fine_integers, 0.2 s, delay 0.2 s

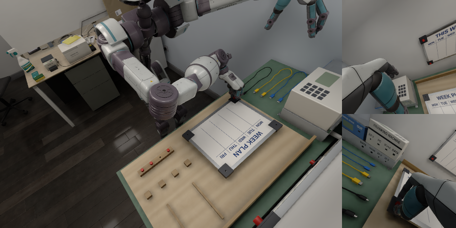R 541 224 72, 4 1 -100, 100 0 4, 1, tips 22 42 153, 25 72 155, 9 56 78. L 719 244 521, 0 0 -100, -97 -26 0, 119, tips 22 14 152, 30 -130 154, 6 -130 154. Base. Camera 1022 -424 891, -59 27 -76, 59 79 -18
54137,22402,7191,22063,22109,581,129,2229,4219,15289,2492,7183,15461,852,5593,7805,71925,24354,52080,24914,-19130,65,11900,2151,1362,15191,2991,-12959,15360,582,-13012,15448,0,0,0

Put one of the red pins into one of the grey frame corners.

54138,22397,7925,22065,22115,526,57,2231,4108,15295,2483,7295,15470,851,5602,7808,72019,24396,52033,24909,-19126,60,11900,2151,1362,15191,2991,-12959,15360,582,-13012,15448,-2,12,2
